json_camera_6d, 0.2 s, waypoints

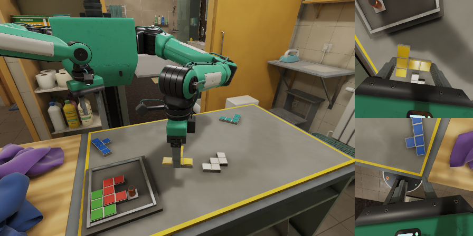R -327 -32 686, -1 88 48, -71 33 -62, 40. L 2 99 515, 0 87 49, 8 -48 87, 82. Camera 427, 1 -88 -48
{"right": {"position": [-0.327, -0.032, 0.686], "rotation": [0.709, 0.341, -0.617, -0.705, 0.335, -0.625], "gripper": 0.040}, "left": {"position": [0.002, 0.099, 0.515], "rotation": [-0.997, -0.039, 0.070, 0.081, -0.484, 0.872], "gripper": 0.082}}

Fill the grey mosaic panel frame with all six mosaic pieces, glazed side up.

{"right": {"position": [-0.328, -0.032, 0.686], "rotation": [0.709, 0.341, -0.618, -0.705, 0.335, -0.624], "gripper": 0.040}, "left": {"position": [-0.059, 0.104, 0.506], "rotation": [-0.916, -0.198, 0.349, 0.401, -0.437, 0.805], "gripper": 0.072}}
